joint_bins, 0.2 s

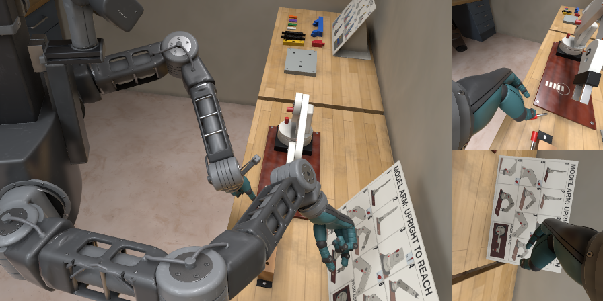R joints 102 37 -106 93 -124 79 -161, 642 -249 210, 6 -70 -71, 89 37 -28, 15, tips 15 26 124, 15 68 125, 6 43 74, -10 40 66. L joints 105 12 -123 100 -101 89 28, 529 91 98, 57 -5 -82, 28 -93 25, 17, tips 15 -24 124, 15 -69 125, 6 -43 74, -10 -40 66. Torso joints 394. Base. Camera 281 -771 978, 15 77 -63, 99 -17 3

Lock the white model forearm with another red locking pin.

128 128 128 128 128 128 128 41 128 128 128 128 128 128 128 128 128 128 128 128 116 116 131 110 122 146 110 45 128 128 128 128 128 128 128 128 128 128 128 128 128 128 128 128
